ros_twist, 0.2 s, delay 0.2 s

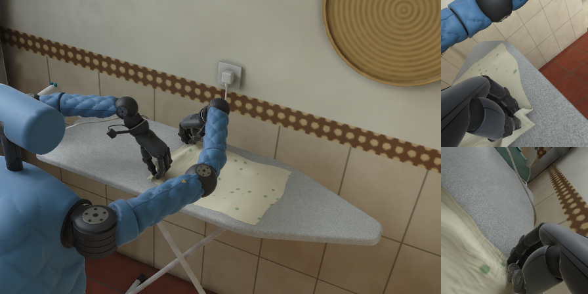R 742 -193 894, 21 1 -98, 18 98 5, 0, tips 19 48 115, 25 61 121, 6 67 122, -15 72 121. L 527 -169 896, 0 -1 -100, 0 100 -1, 0, tips 17 -50 121, 25 -67 123, 6 -61 125, -14 -60 121. Camera -645 -861 1930, 77 31 -56, 42 -91 7

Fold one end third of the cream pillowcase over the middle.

right_twist: {linear: {x: 0.000, y: -0.001, z: 0.000}, angular: {x: 0.00, y: 0.00, z: 0.00}}
right_gripper: {position: 0.039}
right_thumb: {thumb_x: -0.004, thumb_y: -0.052, thumb_z: 0.008}
right_index: {index_x: 0.003, index_y: 0.034, index_z: 0.005}
right_middle: {middle_x: 0.000, middle_y: 0.013, middle_z: 0.004}
right_ring: {ring_x: 0.001, ring_y: 0.010, ring_z: 0.000}
left_twist: {linear: {x: 0.000, y: -0.001, z: 0.000}, angular: {x: 0.00, y: 0.00, z: 0.00}}
left_gripper: {position: 0.000}
left_thumb: {thumb_x: 0.000, thumb_y: 0.000, thumb_z: 0.000}
left_index: {index_x: 0.000, index_y: 0.000, index_z: 0.000}
left_middle: {middle_x: 0.000, middle_y: 0.000, middle_z: 0.000}
left_ring: {ring_x: 0.000, ring_y: 0.000, ring_z: 0.000}
